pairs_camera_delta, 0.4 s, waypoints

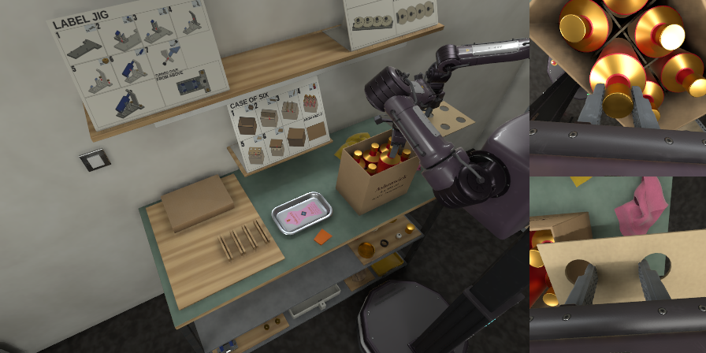R 659 -247 1394, 4 66 75, 89 -37 28, 49. L 502 -99 1296, 4 67 75, 31 -72 62, 32. Base. Camera 1214, -4 -66 -75

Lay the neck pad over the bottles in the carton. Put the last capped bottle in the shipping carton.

R: position x=+0 y=+0 z=+0 rotation rx=+0.1 ry=+0.0 rz=+0.0 grip=-10 | L: position x=+1 y=+20 z=+21 rotation rx=-0.1 ry=+0.0 rz=+0.0 grip=-32 | base forward=+0 left=+0 turn_left=+0.0
